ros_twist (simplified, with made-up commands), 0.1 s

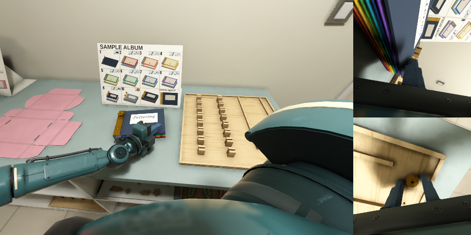R 71 -530 22, 0 0 -100, -98 18 0, 37. L 462 -218 51, 38 -88 -27, 16 -23 96, 0. Base. Head -36 44. Camera 95 -48 486, 58 -42 -69, -59 -81 0

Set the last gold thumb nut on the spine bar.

right_twist: {linear: {x: 0.000, y: 0.000, z: 0.000}, angular: {x: 0.00, y: 0.00, z: 0.00}}
right_gripper: {position: 0.037}
left_twist: {linear: {x: 0.000, y: 0.000, z: 0.000}, angular: {x: 0.00, y: 0.00, z: 0.00}}
left_gripper: {position: 0.000}
cmd_vel: {linear: {x: 0.000, y: 0.000}, angular: {z: 0.00}}
head: {pan: 0.00, tilt: 0.00}
